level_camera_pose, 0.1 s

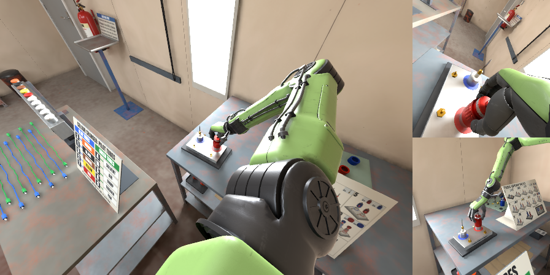R 56 646 525, 1 100 1, -64 0 77, 36, tips 14 20 124, 24 71 125, 6 71 125, -10 42 57. Base. Head -52 50. Camera 1586, 0 77 64, 100 0 0
R514661381501600501436500577036t500500500i500500500m500500500r500500500 B500500500 E500500

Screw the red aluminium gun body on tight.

R514662381500600501447499585022t503519496i499492499m500490497r500501499
